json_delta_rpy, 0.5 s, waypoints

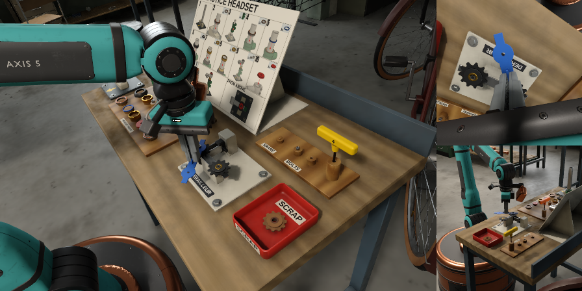R 432 55 881, 0 0 -100, -88 47 0, 3. Camera 444 -430 1291, 7 77 -64, 96 -22 -15

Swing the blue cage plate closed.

{"arm": {"position": {"x": 9.5, "y": -3.2, "z": 2.2}, "rotation": {"roll": -1.6, "pitch": 1.0, "yaw": 15.3}, "grip": 0.00}}
